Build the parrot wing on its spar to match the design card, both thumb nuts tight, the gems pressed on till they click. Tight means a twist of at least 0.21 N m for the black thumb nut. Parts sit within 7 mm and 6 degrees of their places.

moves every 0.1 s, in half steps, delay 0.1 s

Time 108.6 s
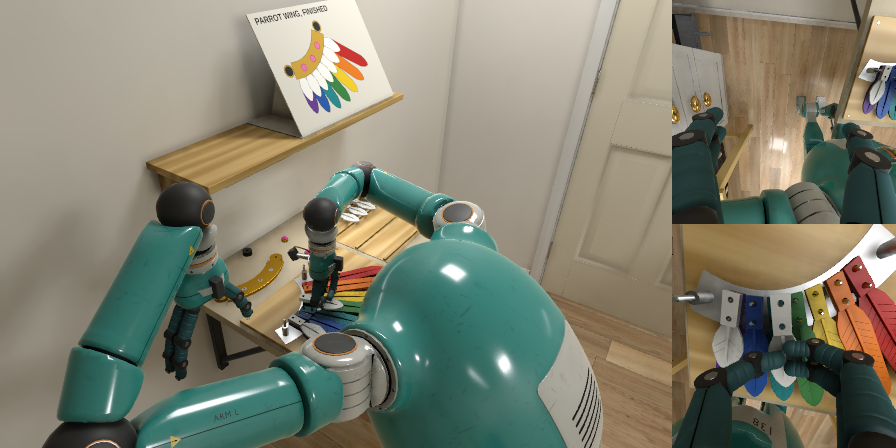C532 R491684455500600501533499594000t500492630i512507631m488507630e516639524 L449637382500600500558500582126t500575645i512426647m488426647e435615318

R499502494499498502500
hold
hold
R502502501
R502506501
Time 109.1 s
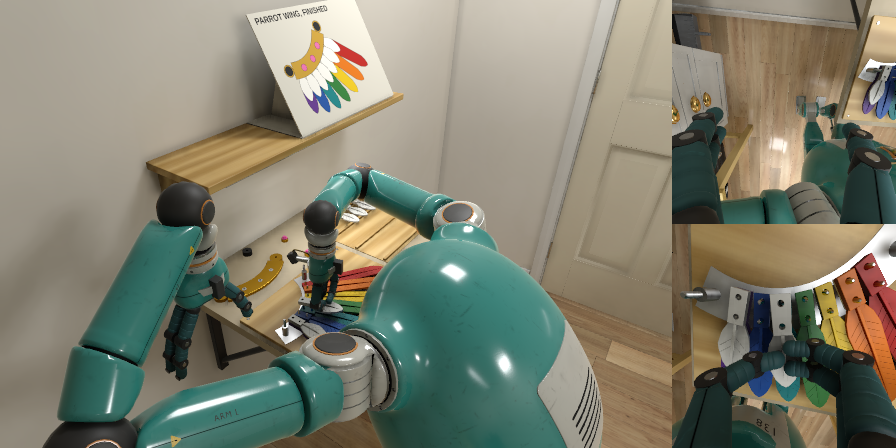C532 R490684453500600500532500595000t500492630i512507631m488507630e514640522 L449637382500600500558500582126t500575645i512426647m488426647e435615318

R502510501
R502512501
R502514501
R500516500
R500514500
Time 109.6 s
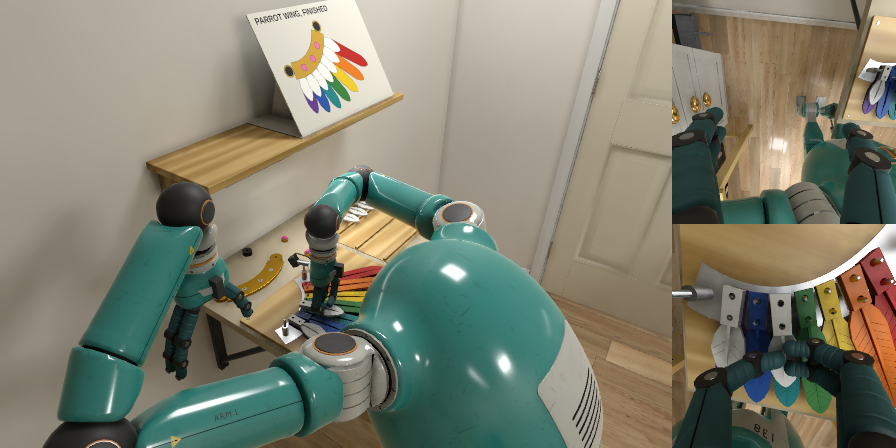C532 R491687454500600500532500595000t500492630i512507631m488507630e515642523 L449637382500600500558500582126t500575645i512426647m488426647e435615318

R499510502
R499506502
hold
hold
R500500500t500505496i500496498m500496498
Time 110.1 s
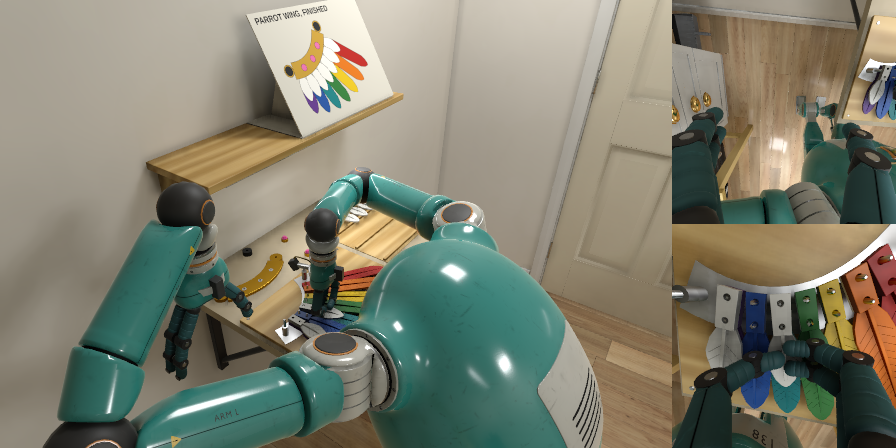C532 R491689454500600500532500595000t500492630i512507631m488507630e515643523 L449637382500600500558500582126t500575645i512426647m488426647e435615318

R500498500t500502499i500499499m500499499
Rt500499500i500501500m500501500
Rt500498500i500502500m500502500
R500496500t500496500i500504500m500504500
R500492503t500494500i500505500m500505500
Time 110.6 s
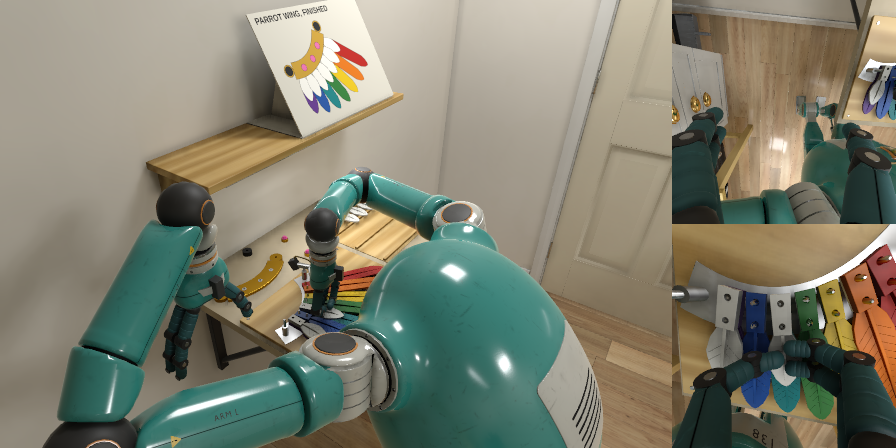C532 R491689454500600500532500595000t500491630i512508631m488508630e515643523 L449637382500600500558500582126t500575645i512426647m488426647e435615318

R501488511500502500500
R504486524
R507488546500504500500
R509492569500506500500
R513496587500508500500
